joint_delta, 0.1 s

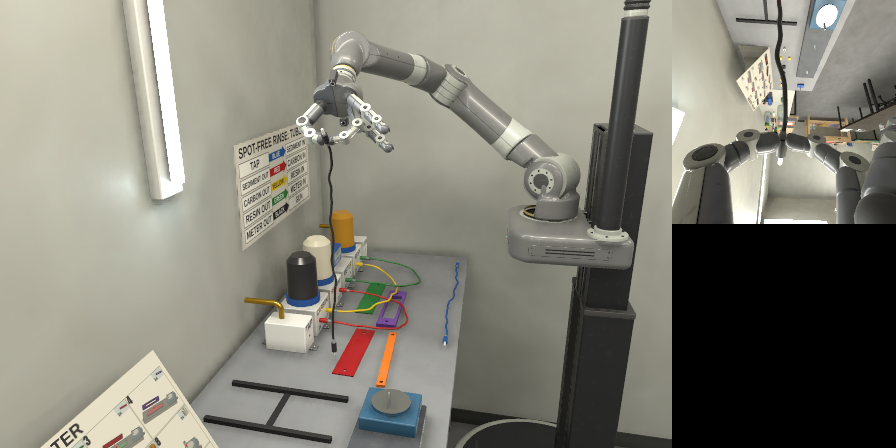R joints 29 53 99 83 -48 70 -144, 561 410 1403, 0 74 -67, -100 0 0, 5, tips 0 -17 157, 30 127 155, 0 12 159, -30 126 156. Torso joints 864. Base. Camera 228 1478 1570, 27 -91 -30, -96 -28 -3

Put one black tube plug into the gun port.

R562499569527536482517495t500513492i500500500m500478486r500500500 B500500500
